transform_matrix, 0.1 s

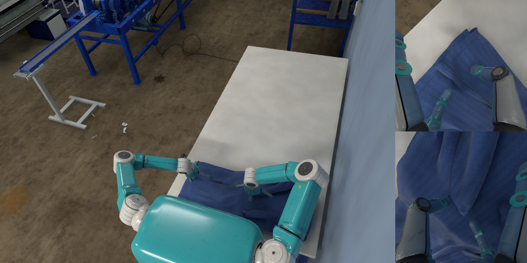R 435 -102 98, 24 0 -97, -97 3 -24, 45, tips 0 -30 123, 96 0 108, 0 29 123, -93 0 112. L 486 241 45, 44 -2 -90, 90 -2 44, 45, tips 0 30 123, 96 0 108, 0 -29 123, -96 0 109. Base. Camera -335 -261 1425, 59 32 -74, 37 -92 -11
right matrix: -0.025 -0.971 0.236 0.435 -1.000 0.026 0.003 -0.102 -0.009 -0.236 -0.972 0.098; gripper: 0.045; thumb: 0.000 -0.030 0.123; index: 0.096 0.000 0.108; middle: 0.000 0.029 0.123; ring: -0.093 0.000 0.112
left matrix: 0.026 0.897 0.442 0.486 1.000 -0.021 -0.016 0.241 -0.005 0.442 -0.897 0.045; gripper: 0.045; thumb: 0.000 0.030 0.123; index: 0.096 0.000 0.108; middle: 0.000 -0.029 0.123; ring: -0.096 0.000 0.109
base: 0.000 0.000 0.000

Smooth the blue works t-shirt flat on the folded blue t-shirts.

right matrix: -0.025 -0.972 0.236 0.431 -1.000 0.026 0.003 -0.101 -0.009 -0.235 -0.972 0.115; index: 0.096 0.000 0.109; ring: -0.095 0.000 0.109
left matrix: 0.025 0.897 0.441 0.479 1.000 -0.021 -0.015 0.242 -0.005 0.441 -0.897 0.059; thumb: 0.000 0.029 0.123; middle: 0.000 -0.030 0.123
